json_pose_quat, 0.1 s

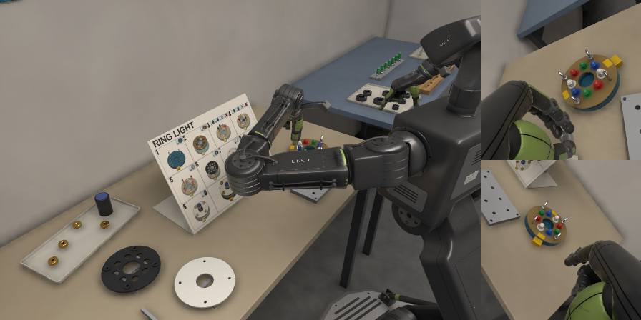R 328 -232 1040, 0 2 -100, 71 71 1, 72, tips 15 -12 123, 15 105 124, 7 44 75, -10 40 66, -21 39 60. L 431 146 992, 0 0 -100, -70 71 0, 7, tips 16 -35 125, 24 -56 125, 7 -58 125, -10 -42 57, -22 -42 52. Base. Camera -375 851 1614, 71 -43 -55, -53 -85 -2
{"right": {"position": [0.328, -0.232, 1.040], "rotation": [0.005, -0.383, -0.924, -0.008], "gripper": 0.072, "thumb": [0.015, -0.012, 0.123], "index": [0.015, 0.105, 0.124], "middle": [0.007, 0.044, 0.075], "ring": [-0.010, 0.040, 0.066], "little": [-0.021, 0.039, 0.060]}, "left": {"position": [0.431, 0.146, 0.992], "rotation": [0.001, -0.380, 0.925, -0.001], "gripper": 0.007, "thumb": [0.016, -0.035, 0.125], "index": [0.024, -0.056, 0.125], "middle": [0.007, -0.058, 0.125], "ring": [-0.010, -0.042, 0.057], "little": [-0.022, -0.042, 0.052]}, "base": [0.000, 0.000, 0.000]}

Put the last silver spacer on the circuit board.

{"right": {"position": [0.328, -0.231, 1.040], "rotation": [0.004, -0.383, -0.924, -0.007], "thumb": [0.016, -0.012, 0.123], "index": [0.015, 0.106, 0.124], "ring": [-0.010, 0.040, 0.067], "little": [-0.021, 0.039, 0.059]}, "left": {"position": [0.430, 0.147, 0.992], "rotation": [0.000, -0.380, 0.925, -0.002], "gripper": 0.000, "thumb": [0.016, -0.042, 0.123], "index": [0.023, -0.052, 0.124], "middle": [0.006, -0.055, 0.124], "little": [-0.021, -0.041, 0.053]}, "base": [-0.003, -0.020, -0.011]}
